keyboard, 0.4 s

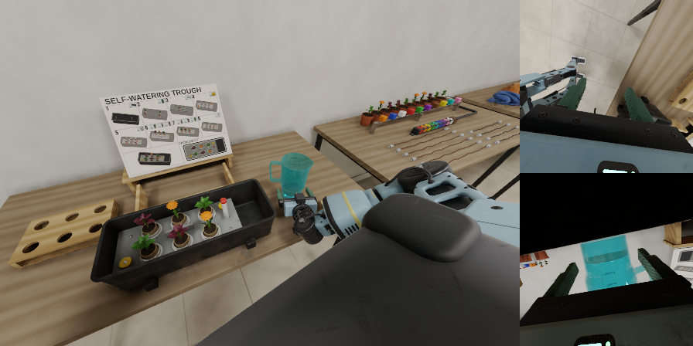R 134 555 518, -7 24 97, -100 2 -8, 108. L -433 354 -33, 0 100 0, -51 0 86, 69. Base. Head -32 41. Camera 1416, 0 66 75, 100 0 0

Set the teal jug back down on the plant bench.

R> d7 r34 s36 j1
